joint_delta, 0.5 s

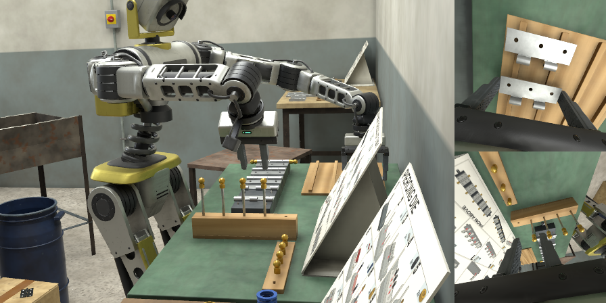R joints 94 50 -95 53 124 -98 -103, 511 -342 205, -16 50 -85, -96 -29 0, 33. L joints 76 29 -89 55 -97 78 -48, 572 245 30, 0 0 -100, -96 -28 0, 100. Torso joints 436. Base. Camera 1067 -1470 511, -47 86 -22, 88 47 -5

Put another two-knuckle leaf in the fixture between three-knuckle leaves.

L539541505679498555635491 B500500500
